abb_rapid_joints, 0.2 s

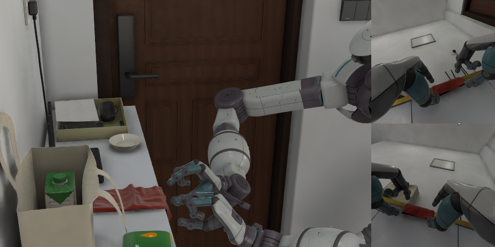R joints 109 29 -103 106 -57 -71 125, 819 110 943, 89 43 -15, 17 -1 98, 22, tips 21 28 153, 22 88 155, 9 54 93. L joints 99 63 -91 111 -74 -56 145, 818 224 939, 92 -35 -16, -17 0 -98, 23, tips 21 -27 154, 22 -88 155, 9 -54 93. Torso joints 312. Camera 1044 1404 1679, -18 -91 -37, -98 19 1
T_ROB_R: MoveAbsJ [108.8,29.2,-102.8,105.8,-56.9,-71.3,125.0], vmax, fine, tool0;
T_ROB_R: g_MoveTo 22.5;
T_ROB_R: Set_thumb [21.0,28.2,152.9];
T_ROB_R: Set_index [22.1,88.0,154.8];
T_ROB_R: Set_middle [8.6,54.1,92.8];
T_ROB_L: MoveAbsJ [99.0,63.5,-91.5,111.3,-74.4,-55.9,145.2], vmax, fine, tool0;
T_ROB_L: g_MoveTo 23.4;
T_ROB_L: Set_thumb [21.4,-27.4,153.6];
T_ROB_L: Set_index [22.2,-88.1,155.0];
T_ROB_L: Set_middle [8.6,-54.1,93.1];
Set_torso [311.9];

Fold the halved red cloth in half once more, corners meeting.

T_ROB_R: MoveAbsJ [108.8,29.1,-102.8,105.5,-56.9,-71.1,124.9], vmax, fine, tool0;
T_ROB_R: g_MoveTo 31.5;
T_ROB_R: Set_thumb [21.0,20.5,152.9];
T_ROB_R: Set_index [21.1,95.1,154.8];
T_ROB_R: Set_middle [8.6,53.9,93.3];
T_ROB_L: MoveAbsJ [98.9,63.2,-91.4,111.1,-74.4,-55.9,145.2], vmax, fine, tool0;
T_ROB_L: g_MoveTo 30.5;
T_ROB_L: Set_thumb [21.4,-21.3,153.6];
T_ROB_L: Set_index [21.2,-94.7,155.0];
T_ROB_L: Set_middle [7.8,-54.2,92.8];
